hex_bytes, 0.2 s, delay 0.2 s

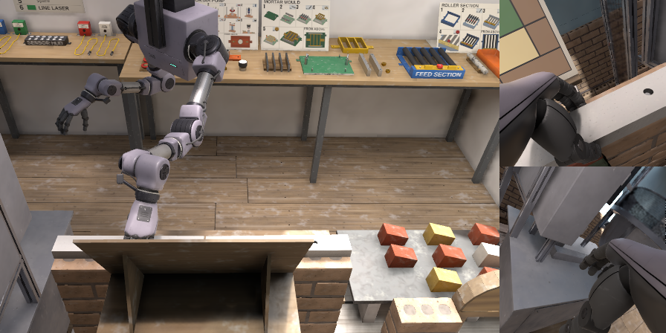R -703 1106 1584, -21 94 -25, -58 -33 -74, 86, tips 15 -4 124, 25 97 126, 5 97 126, -15 97 122, -38 96 106. L -293 952 819, -26 96 -4, -2 3 100, 50, tips 16 -13 125, 23 -77 126, 5 -78 126, -14 -78 122, -35 -82 110. Base. Camera 1297, 2 63 78, 100 -3 0

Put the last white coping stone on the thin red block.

8008008008008008001B38008008008008008008008008008008008008008008008058067DD8008008007667FF89080D8007B480C8007CE80C8007E78008037F3800800800800
